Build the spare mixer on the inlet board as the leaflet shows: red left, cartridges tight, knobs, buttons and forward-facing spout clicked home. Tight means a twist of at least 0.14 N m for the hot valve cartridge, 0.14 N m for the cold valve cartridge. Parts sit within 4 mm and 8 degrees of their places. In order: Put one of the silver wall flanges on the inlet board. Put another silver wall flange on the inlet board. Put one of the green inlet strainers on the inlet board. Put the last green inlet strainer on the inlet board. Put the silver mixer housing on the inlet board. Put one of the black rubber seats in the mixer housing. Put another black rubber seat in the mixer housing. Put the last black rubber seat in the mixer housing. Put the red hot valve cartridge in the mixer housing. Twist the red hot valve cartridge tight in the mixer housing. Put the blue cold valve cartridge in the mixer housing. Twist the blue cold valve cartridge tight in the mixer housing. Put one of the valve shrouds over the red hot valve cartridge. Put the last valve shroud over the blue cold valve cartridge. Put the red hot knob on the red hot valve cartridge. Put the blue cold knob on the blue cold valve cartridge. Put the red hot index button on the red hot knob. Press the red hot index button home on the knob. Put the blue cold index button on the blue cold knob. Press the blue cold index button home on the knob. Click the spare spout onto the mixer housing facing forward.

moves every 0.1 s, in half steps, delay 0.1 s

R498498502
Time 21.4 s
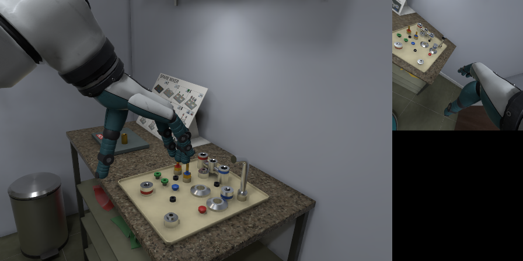C522 R485556344500600500580500560096t515488623i521606624m504606625r487607622l472604602e434463268

R498492502
R498480502e501486494
R496462501e501470492
R496448499500500498500e501456492
R496442499e497452495
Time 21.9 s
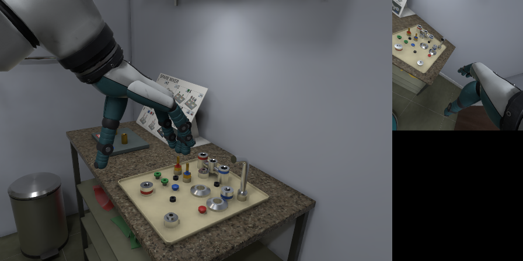C522 R485551344500600501580500560096t515488623i521606624m504606625r487607622l472604602e433459268

R498446500e499454496
R500450502e501456496
R500456502e505460495
R500456502e505462495
R498458502e505462493
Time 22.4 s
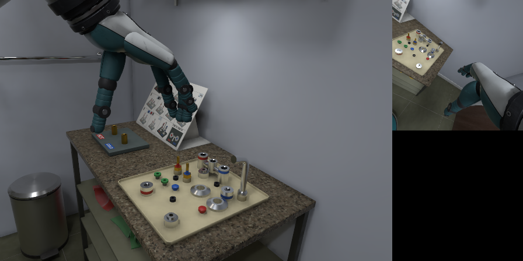C522 R485538343500600501580499560096t515488623i521606624m504606625r487607622l472604602e432446268

R496458501e505464493
R496464501e512470490
R497478504e516482489
hold
hold
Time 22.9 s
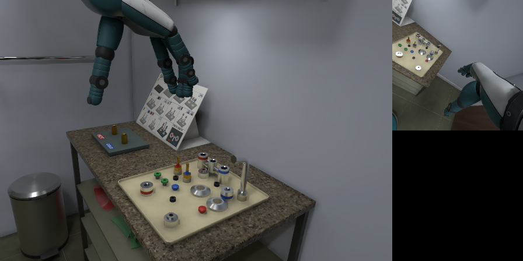C522 R484530343501600501580499560096t515488623i521606624m504606625r487607622l472604602e433437268

hold
hold
R496494501
hold
R498496502
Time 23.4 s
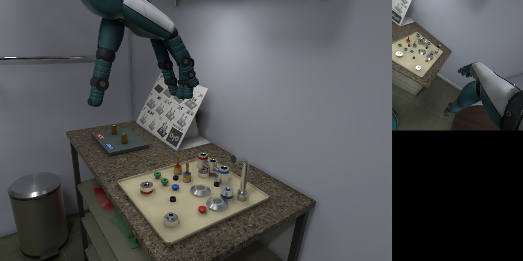C522 R485530343500600501580499560096t515488623i521606624m504606625r487607622l472604602e433437268

R502496500
R505496497502500498500
R505496495
R507496493502500498500
R510496492503500496500
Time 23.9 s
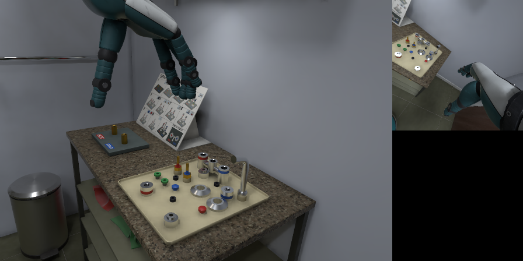C522 R486530342501600502580498560096t515488623i521606624m504606625r487607622l472604602e435439264

R512498490
R512498488503500496500
R515498486503500496500
R517500485503502496500
R519502483503502496500
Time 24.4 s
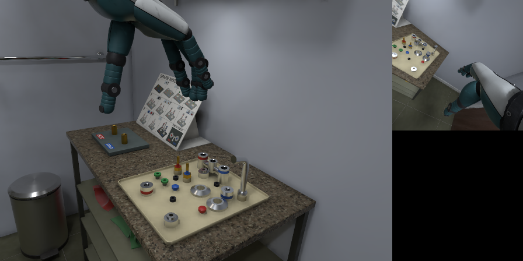C522 R490530339504600504580494559096t515488623i521606624m504606625r487607622l472604602e438445257

R520504481503502494500
R520506477503502494500
R521508475503502496500
R521512475503504496500
R521514475503504496500
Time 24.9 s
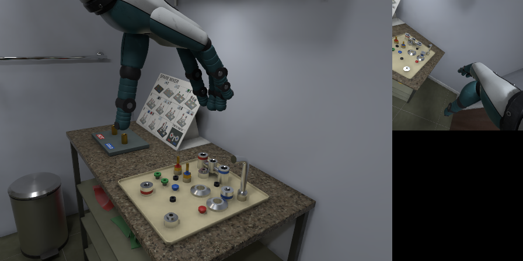C522 R496533333507599507581490558096t515488623i521606624m504606625r487607622l472604602e442458245

R521518475503504496500
R519522473503504496500
R517528473502506498500
R515530472502506498500
R515534474502506498500
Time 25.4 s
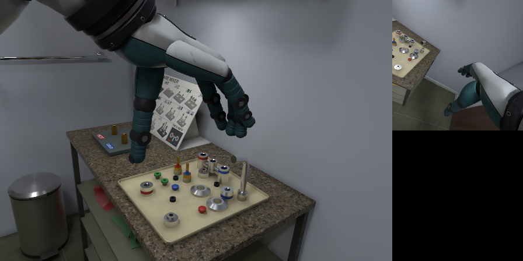C522 R501539325510599510583486554096t515488623i521606624m504606625r487607622l472604602e444478234

R511538473502506500500
R508542475500506502500
R503546480500506502500
R501550482499506504500
R498550486499506504500
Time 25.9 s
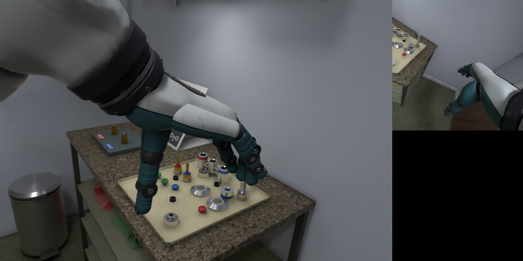C522 R504551318510599510586486549096t515488623i521606624m504606625r487607622l472604602e443505228

R496550489499506504500e483598507
R495550491497506504500e476600512
R495546495497504504500e476604522
R494538501497504504500
R493534505498504502500
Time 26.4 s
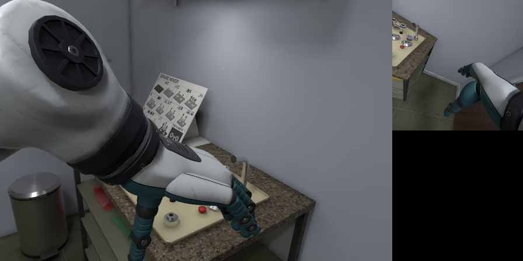C522 R503564314506599509589490545096t515488623i521606624m504606625r487607622l472604602e438532230

R494528509496502499500
R494522511496502497500
R494516513496502497500
R493512515494504497500
R495508519
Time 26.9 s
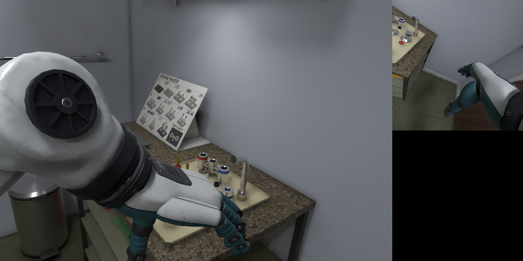C522 R501571316507600506590491543096t515488623i521606624m504606625r487607622l472604602e431559246

R492506523496502499500
R490506523496502501500
R486504522496502501500
R486502524496500501500
R483502525495500503500
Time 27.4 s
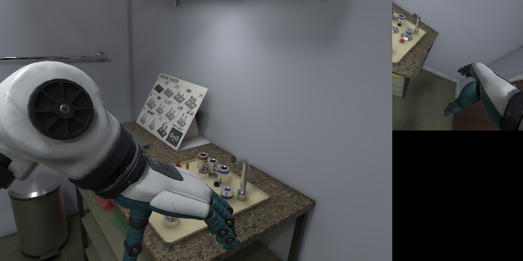C522 R499573322507600503591493542096t515488623i521606624m504606625r487607622l472604602e427572264

R483500525497500504500
R484500524497498504500
R484498522497498504500
R482500521499498506500
R484498522
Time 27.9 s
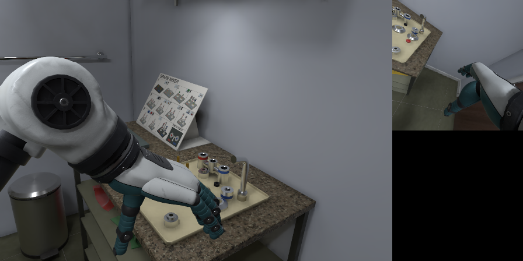C522 R495573327504600501590496543096t515488623i521606624m504606625r487607622l472604602e424577276

R486498520497498504500
R487496516
R487496514500500502500
R490496510500500502500
R493496507
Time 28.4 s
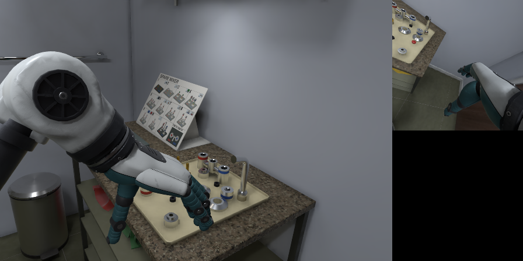C522 R492574331501600500590499543096t515488623i521606624m504606625r487607622l472604602e422579286

hold
hold
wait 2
R497496504
R495494505
hold
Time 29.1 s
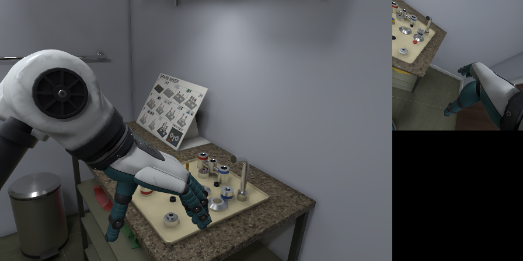C522 R491573331500600500590500544096t515488623i521606624m504606625r487607622l472604602e422579289

hold
hold
B501500500
B505503503
B513508507
B523515512
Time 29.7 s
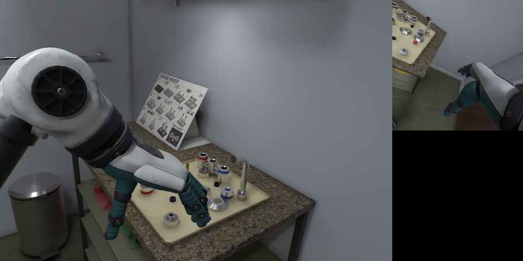C522 R491573332500600500590500544096t515488623i521606624m504606625r487607622l472604602e422579290

B531520515
B538524519
B543527522
B546529523
B547530523
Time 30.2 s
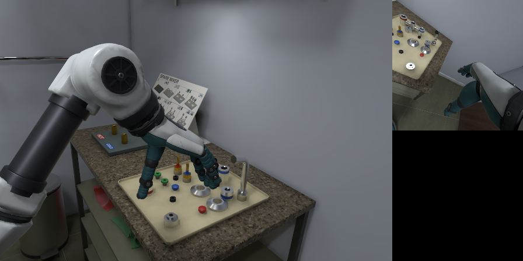C522 R498573363500600500587500550096t515488623i521606624m504606625r487607622l472604602e433579320

B546529523
B541526522
B538524520
B531520516
B524515512
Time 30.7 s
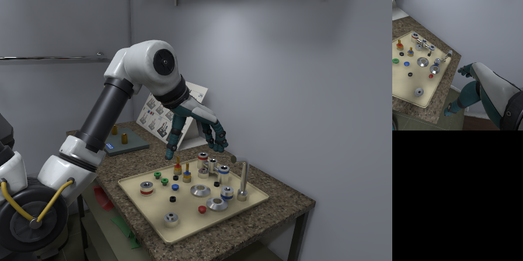C522 R504573398500600500583500556096t515488623i521606624m504606625r487607622l472604602e442579347

B514509507
hold
hold
hold
hold
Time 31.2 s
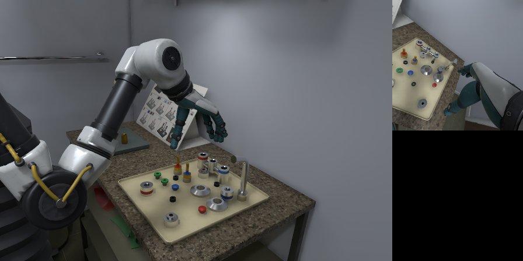C522 R505573406500600500582500558096t515488623i521606624m504606625r487607622l472604602e443579352

hold
hold
hold
hold
hold
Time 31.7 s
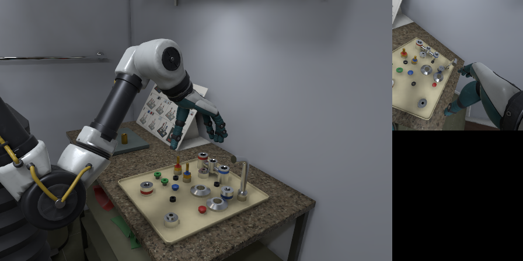C522 R505573406500600500582500558096t515488623i521606624m504606625r487607622l472604602e443579353

hold
hold
hold
hold
hold
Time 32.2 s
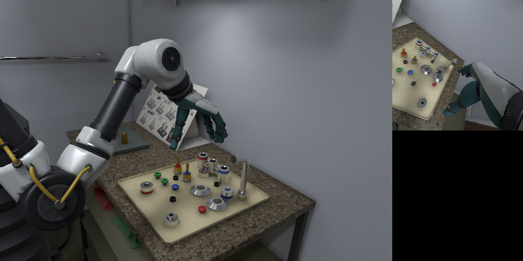C522 R505573406500600500582500558096t515488623i521606624m504606625r487607622l472604602e443579353

hold
R497496504
R500488514500498500500
R503482531500494500500
R508484558500484500500
R512492583500474500500
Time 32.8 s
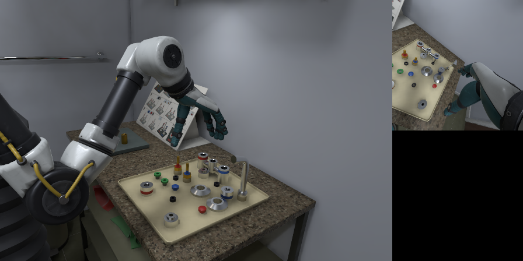C522 R505571408500600500580500559096t515488623i521606624m504606625r487607622l472604602e443578357

R516498606500466500500
R518508617500464498500
R516532615500462498500
R513562598500460498500
R509592566500462500500
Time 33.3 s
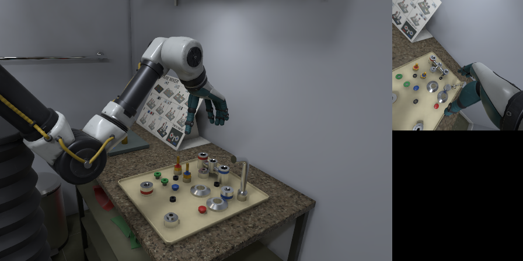C522 R510574435500600500560500580096t515488623i521606624m504606625r487607622l472604602e444572379

R506612536502468498500
R502624513502474498500
R498624502502476498500
R496612497502478500500
R496594497500482500500
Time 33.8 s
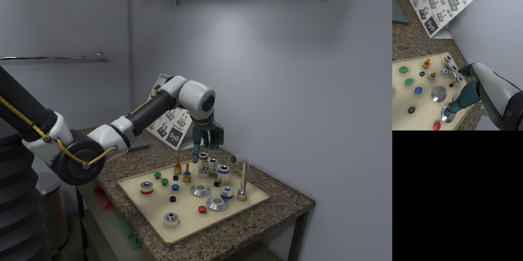C522 R512602445500600500535500594096t515488623i521606624m504606625r487607622l472604602e443573377

R498570498500488498500
R498548498500492498500
R498524498
hold
hold
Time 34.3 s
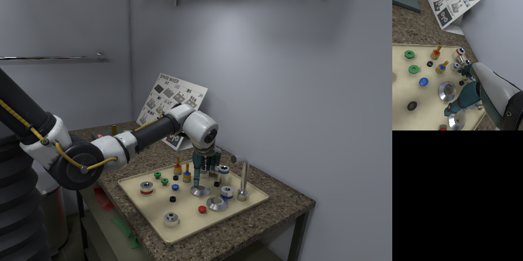C522 R512620445500600500525500597096t515488623i521606624m504606625r487607622l472604602e443574375

hold
hold
Ri501500500r500492501l500499501
Ri502500500m501500500r500462496l502480507
Ri502500500m502500500r502438471l505448498
Rm502500500r502448450l507438471
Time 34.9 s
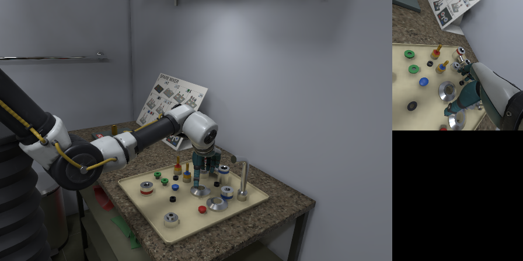C522 R512620445500600500525500597096t515488623i523605624m505606625r487579621l473590608e443574375

Rr503476452l505461452
Rl501488463
Rl500501484
Rr500500498l501499497
R498506500t500511501i500485501m500488500l501501498
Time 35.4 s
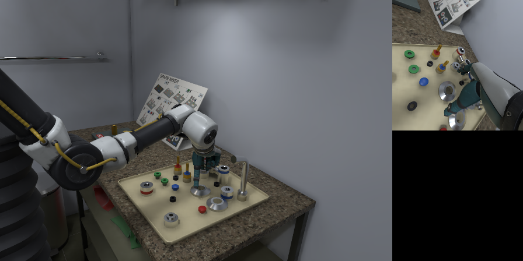C522 R512620445500600500525500597096t515488623i523606624m506606625r490540567l478538561e443574375

R500520500502498500500t500512501
R500532500t500512501i501493500m500488500
R500542500t500505500i501498500m500495500
R498540500t500503500i500498500m500499500
R496528499t500507500i500495500m500498500r500500498l500500498
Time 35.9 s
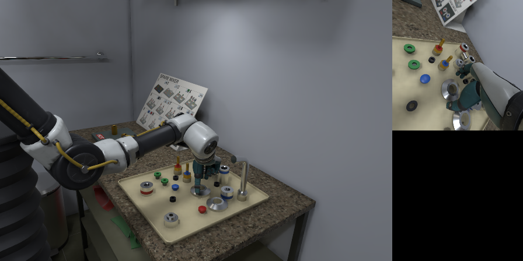C522 R512629445500600500524500597075t515502624i524591626m506592625r490540566l479539560e444574375

R498512500t500503500i500499500r500500499l500500499
Rt500499500i500501500m500499500l500499500
R498498500i500502500r500500501l500500501
hold
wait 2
R496500501
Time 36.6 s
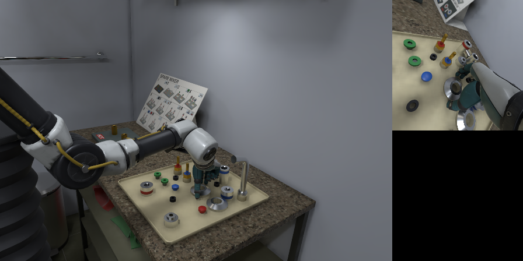C522 R512631445500600501524500597073t515503624i524591625m506591625r490540566l479539560e444574375

R496502501
R498502500
R498500500
R498502500
hold
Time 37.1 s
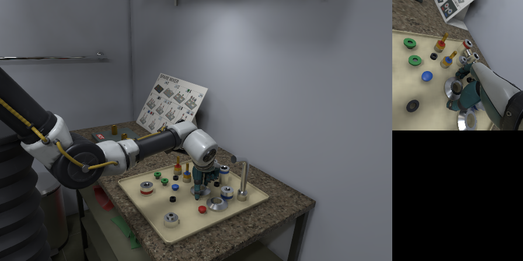C522 R512632445500600501524499597073t515503624i524591625m506591625r490540566l479539560e444573375

R498496500
hold
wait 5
Rt500505500i500495500m500495500
hold
Rt500505500i500495500m500495500
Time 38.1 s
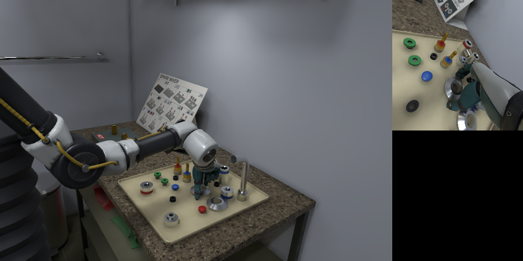C522 R512632445500600501524499597071t515504624i524589625m506590625r490540566l479539560e444573376

Rt500504500i500495500m500495500
Rt500504500i500495500m500495500
Rt500499500i499500500m500495500
Rt500502500i500499500m500499500
Rt500507500i500497500m500498500r500500499l500500499
Rt500512500i500495500m500496500r500500497l501500497
Rt501513499i499494499m500495499
Rm500494499r500500497l501501497
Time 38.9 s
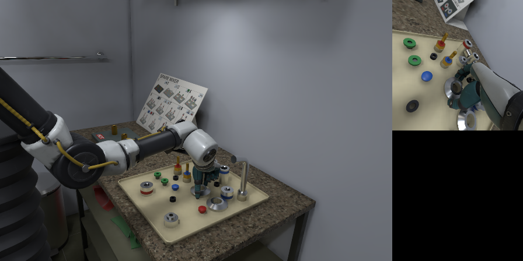C522 R512632445500600501524499597060t515509624i524583626m506584626r490540565l479539558e444573376

R496498499t501512499i499493500r500500497
Rr500500497l500500498
Ri500493500r500500497l500500498
hold
Rr500501497l500501498
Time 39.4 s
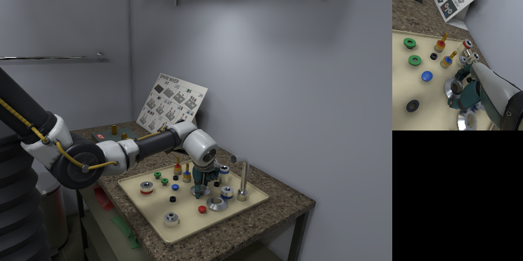C522 R512632445500600501524499597059t515509624i524583626m506584625r490540559l479540554e444574375

hold
R498492500
R498484500r499501499l500501498
R502468500500504500500
R508448503500510500500
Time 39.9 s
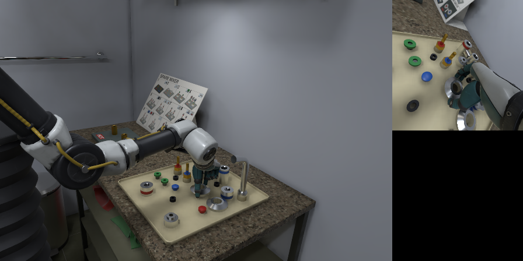C522 R512630445500600501524500597059t515509624i524583626m506584625r490541557l478541552e444574375

R517426509500518500500r500501499
R522406514500524500500
R531394518498530500500
R541390519498536500500
R552406525500536500500
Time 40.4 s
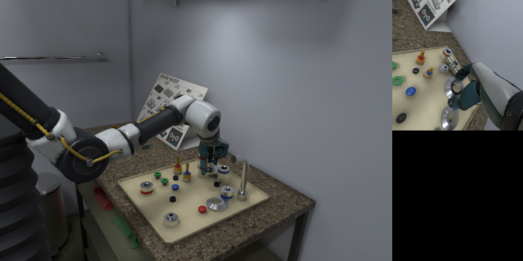C522 R518609448500600500543500590059t515509624i524583626m506584625r490542556l478542551e445572378

R560440529500534500500
R558472528498528500500
R547488522498520498500
R528494513500512498500
R509496506
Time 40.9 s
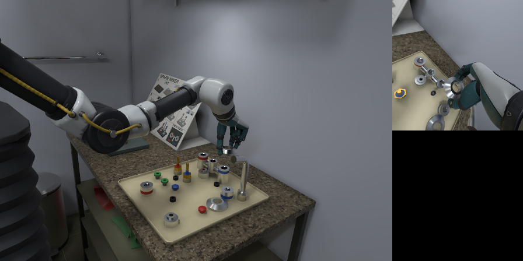C522 R533599454499600500564501576059t515509624i524583626m506584625r490542556l478542551e453560389

R498496500500502498500
hold
hold
R498498502 B500500502
B500500509
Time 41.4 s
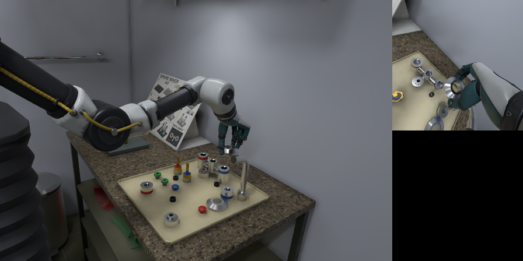C522 R533599454500600500566500575059t515509624i524583626m506584625r490542556l478542551e454560390

B500500520
B500500530
B500500540
B500500550
B500500558
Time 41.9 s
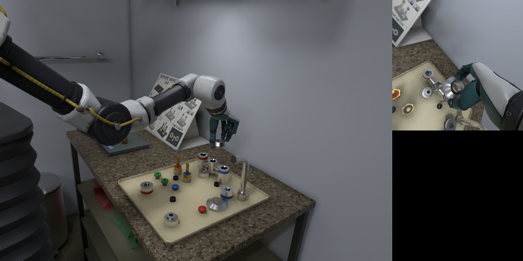C522 R525599470500600500558500582059t515509624i524583626m506584625r490542556l478542551e453559396

B500500565
B500500571
B500500576
B500500581
B500500583
